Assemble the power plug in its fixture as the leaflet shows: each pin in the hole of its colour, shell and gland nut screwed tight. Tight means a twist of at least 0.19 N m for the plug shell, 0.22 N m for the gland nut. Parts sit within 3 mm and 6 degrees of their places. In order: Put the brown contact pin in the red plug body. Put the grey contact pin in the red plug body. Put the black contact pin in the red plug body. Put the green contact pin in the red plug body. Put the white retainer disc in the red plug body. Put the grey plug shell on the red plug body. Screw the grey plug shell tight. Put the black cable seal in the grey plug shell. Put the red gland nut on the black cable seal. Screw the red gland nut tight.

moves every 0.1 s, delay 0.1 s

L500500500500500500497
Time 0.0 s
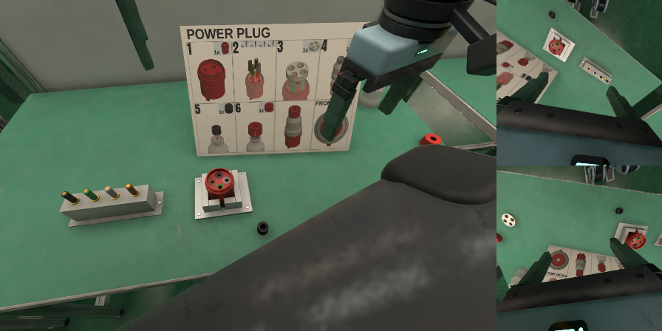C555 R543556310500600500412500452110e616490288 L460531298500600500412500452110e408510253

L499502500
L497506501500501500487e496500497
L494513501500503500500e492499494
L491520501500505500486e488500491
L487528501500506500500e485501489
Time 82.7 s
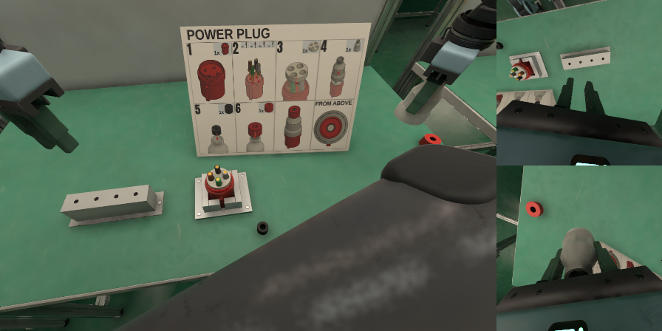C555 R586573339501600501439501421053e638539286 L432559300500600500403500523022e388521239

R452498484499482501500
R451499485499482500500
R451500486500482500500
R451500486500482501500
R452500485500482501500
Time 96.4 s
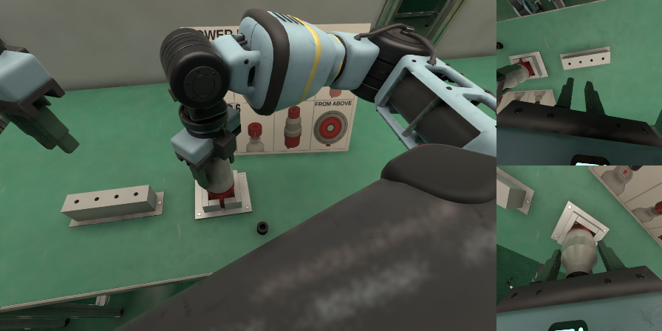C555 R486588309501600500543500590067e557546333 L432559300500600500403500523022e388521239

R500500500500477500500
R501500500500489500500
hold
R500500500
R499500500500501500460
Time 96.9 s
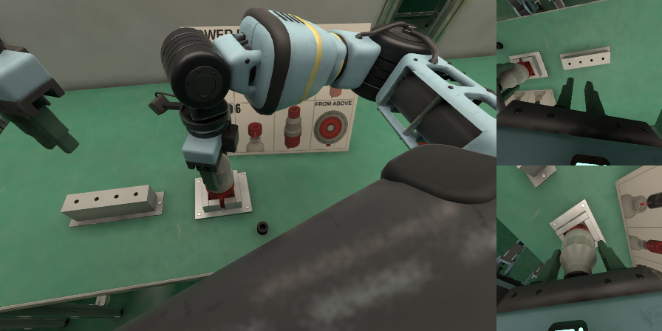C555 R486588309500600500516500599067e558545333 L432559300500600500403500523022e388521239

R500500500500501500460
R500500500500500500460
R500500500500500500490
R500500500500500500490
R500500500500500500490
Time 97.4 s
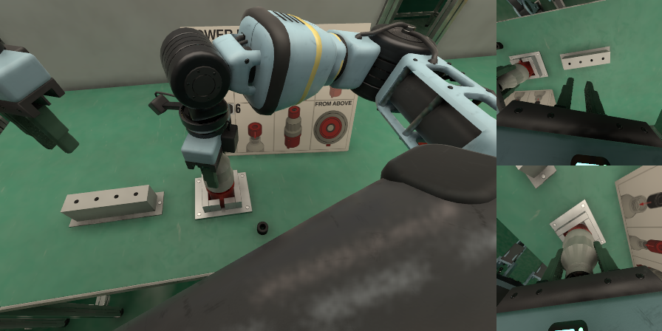C555 R486588309500600500516500599053e557545333 L432559300500600500403500523022e388521239

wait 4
R500500500500503500508
R500501500500509500500
R500502500500516500500
R500502500500524500500
R500502500500529500500
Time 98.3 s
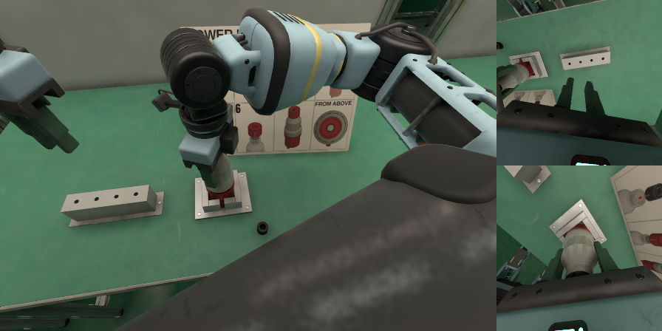C555 R486588309500600500533500594053e557545333 L432559300500600500403500523022e388521239

R500502500500530500500
R500502500500530500500
R500502500500531500500
R500502500500531500500
R500502500500531501500
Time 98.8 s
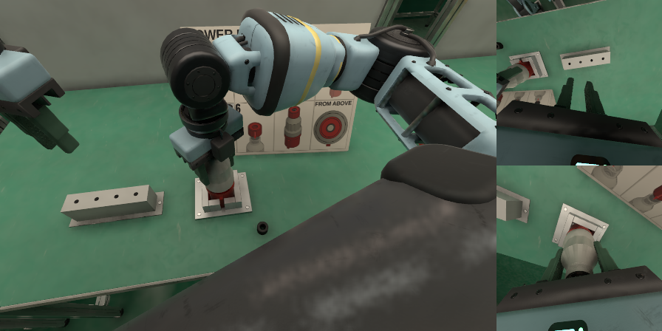C555 R486588309501600500582500558054e557546333 L432559300500600500403500523022e388521239

R500502500500531501500
R500502500500531500500
R500501500500531500500
R500501500500531500500
R500502500500531500500
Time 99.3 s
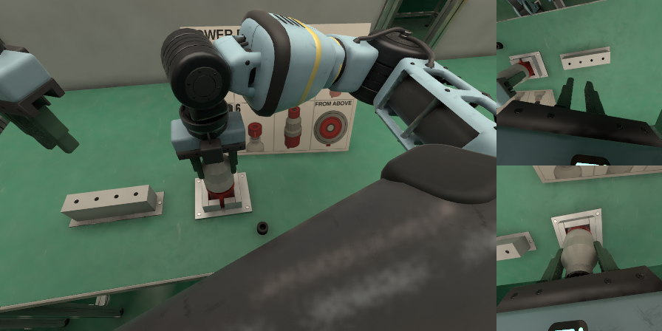C555 R486588309500600500599500510054e557547333 L432559300500600500403500523022e388521239

R500502500500531500500
R500502500500530500500
R500501500500530500500
R500501500500531501500
R500502500500531501500
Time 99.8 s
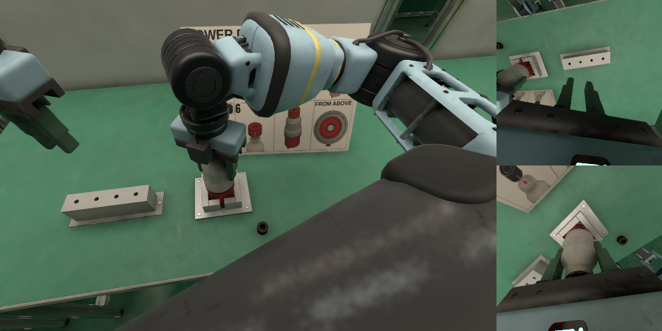C555 R486588308500600500589500455054e557548333 L432559300500600500403500523022e388521239

R499502500500530500500
R499502500500530500500
R500501500500530501500
R500501500500530501500
R499501500500530500500
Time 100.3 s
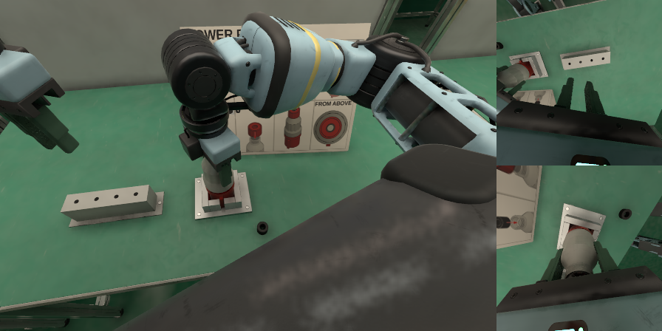C555 R485589308500600500551500414054e557549333 L432559300500600500403500523022e388521239

R499502500500531500500
R500501500500531501500
R500501500500530501500
R499501500500530500500
R499502500500530500500
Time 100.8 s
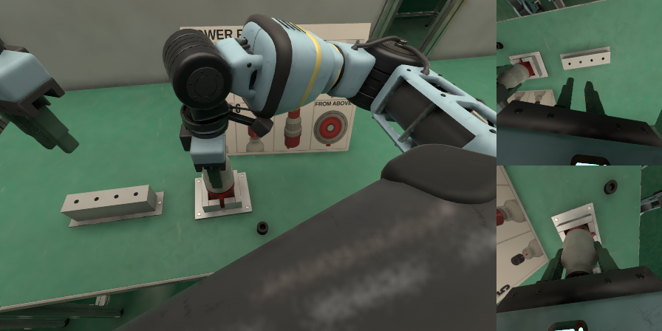C555 R485589308500600500496500400054e557550332 L432559300500600500403500523022e388521239

R500502500500530500500
R500501500500531500500
R500501500500531500500
R499501500500530500500
R499502500500530500500
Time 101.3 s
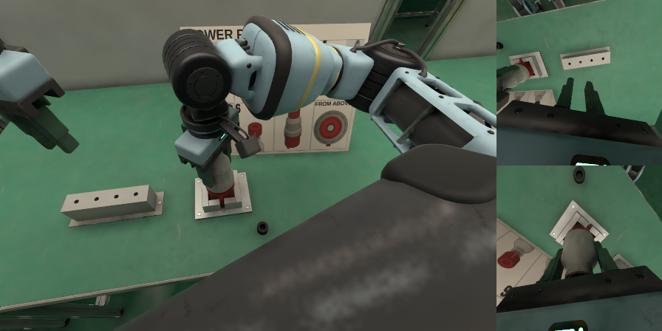C555 R485589309500600500442500418054e557551332 L432559300500600500403500523022e388521239

R500501500500530500500
R500501500500530500500
R500501500500530500500
R499502500500530500500
R499502500500531500500
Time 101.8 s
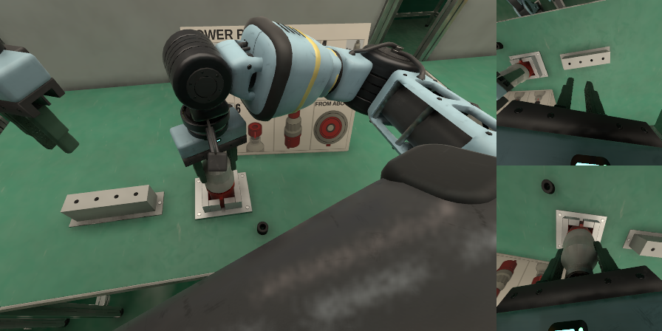C555 R485589309500600500406500467054e557553332 L432559300500600500403500523022e388521239

R500501500500531500500
R500501500500530500500
R500501500500530500500
R500501500500530500500
R500501500500530500500
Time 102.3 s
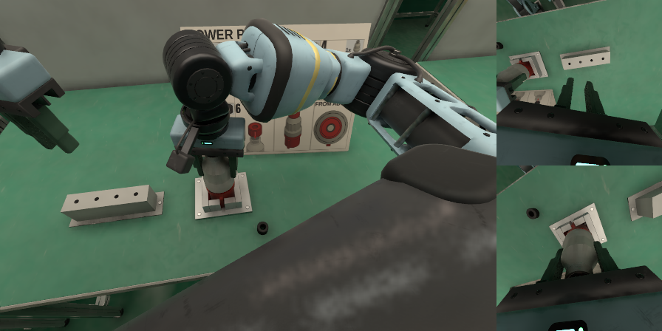C555 R485589309500600500402500518054e557554332 L432559300500600500403500523022e388521239

R500502500500530500500
R500501500500528500500
R500501500500522500500
R500501500500514500500
hold
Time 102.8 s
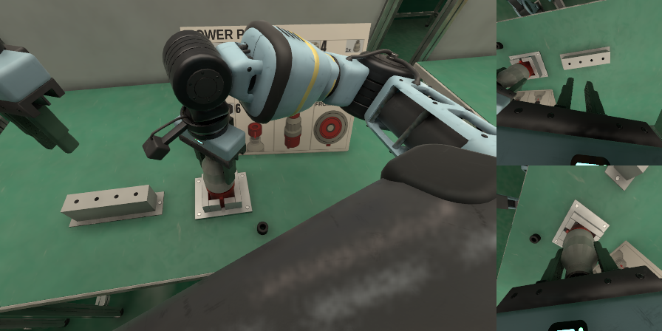C555 R485589309500600500421500561054e556555332 L432559300500600500403500523022e388521239

hold
R500501500500500500515
R500501500500500500513
hold
hold
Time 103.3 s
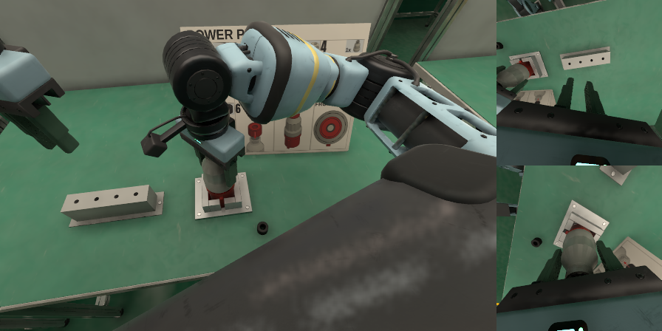C555 R485589309500600500423500564067e556555332 L432559300500600500403500523022e388521239

R500500500500498500500
R500500500500490500500e502489502
R500500500500480500500e504477503
R500500500500467500500e504477503
R500500501500456500500
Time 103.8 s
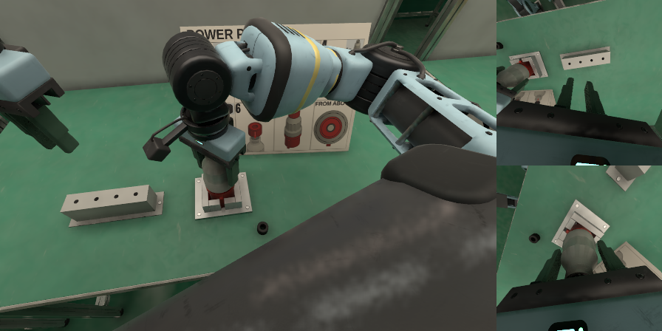C555 R485589309500600501411500546067e557548333 L432559300500600500403500523022e388521239

R500500500500451500500
R500499500500451500500
R500500500500451500500e500497500
R500500500500450500500
R500499500500450500500
